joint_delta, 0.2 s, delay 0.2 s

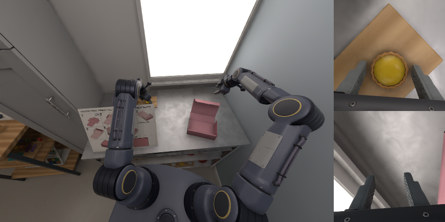R joints 8 50 15 57 -19 48 -80, 721 -200 210, 45 25 -86, -89 17 -42, 44. L joints 2 64 -31 57 26 49 118, 664 319 32, 22 -14 -97, -54 -84 0, 69. Torso joints 573. Base. Head 12 52. Camera 49 16 740, 60 13 -79, 21 -98 0

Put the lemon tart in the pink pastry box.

L502504501497500500500494 B500500500
